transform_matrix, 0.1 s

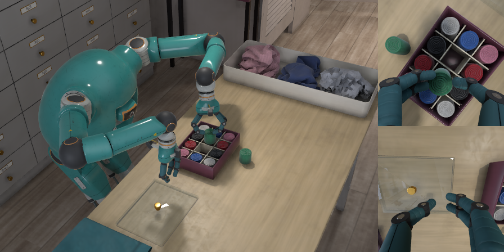R 466 -256 105, 1 0 -100, 2 100 0, 19, tips 0 -18 145, 12 17 147, -12 17 147. L 503 27 93, 17 -20 -96, -88 -47 -5, 33, tips 0 28 130, 12 -17 130, -12 -28 131. Base. Camera 1045 -1312 1262, -34 71 -62, 91 41 -2
right matrix: -1.000 0.025 0.007 0.466 0.025 1.000 -0.001 -0.256 -0.007 0.000 -1.000 0.105; gripper: 0.019; thumb: 0.000 -0.018 0.145; index: 0.012 0.017 0.147; middle: -0.012 0.017 0.147
left matrix: 0.446 -0.879 0.170 0.503 -0.856 -0.475 -0.205 0.027 0.261 -0.054 -0.964 0.093; gripper: 0.033; thumb: 0.000 0.028 0.130; index: 0.012 -0.017 0.130; middle: -0.012 -0.028 0.131
base: 0.000 0.000 0.000

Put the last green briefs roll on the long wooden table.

right matrix: -0.999 0.042 0.007 0.474 0.042 0.999 -0.001 -0.192 -0.007 0.000 -1.000 0.102; thumb: 0.000 -0.019 0.145; index: 0.012 0.018 0.147; middle: -0.012 0.018 0.147
left matrix: 0.446 -0.879 0.169 0.504 -0.856 -0.474 -0.204 0.027 0.260 -0.054 -0.964 0.113; gripper: 0.029; thumb: 0.000 0.026 0.129; middle: -0.012 -0.023 0.129
